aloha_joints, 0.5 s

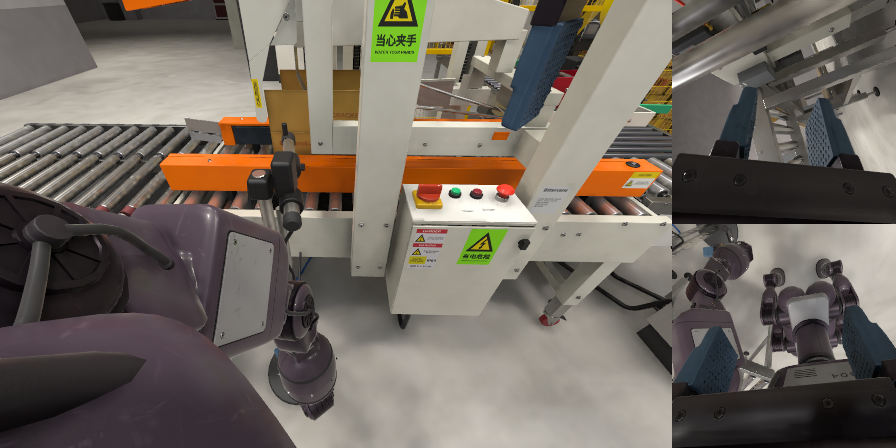R joints 130 34 -47 112 -70 115 -67, 508 54 1129, 0 0 -100, 0 -100 0, 94. L joints 68 26 -130 48 48 -100 57, 446 425 399, 14 99 -6, -57 3 -82, 45. Torso joints 89. Camera 303 61 1183, 52 54 -66, 72 -69 0
[1.187, 0.447, -2.273, 0.845, 0.833, -1.747, 0.996, 0.48, 2.266, 0.594, -0.819, 1.949, -1.227, 2.009, -1.175, 1.00, 0.089]

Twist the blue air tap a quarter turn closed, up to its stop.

[1.076, 0.592, -2.228, 0.918, 0.479, -1.698, 0.725, 0.48, 2.267, 0.594, -0.819, 1.949, -1.227, 2.009, -1.174, 1.00, 0.089]
